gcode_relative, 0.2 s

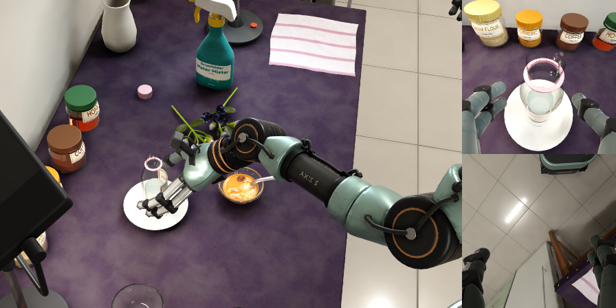R 544 -237 173, 0 0 -100, 0 100 0, 126, tips 0 -75 146, 12 74 147, -12 74 147. L 548 576 72, 52 53 -67, 71 -71 -1, 87, tips 0 53 145, 12 -51 147, -12 -51 147. Camera -157 951 1037, 53 -41 -74, -57 -82 4

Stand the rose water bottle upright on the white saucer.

T2 G91 G1 X0.0 Y0.0 Z0.0 A0.0 B0.0 C0.0 S88.3
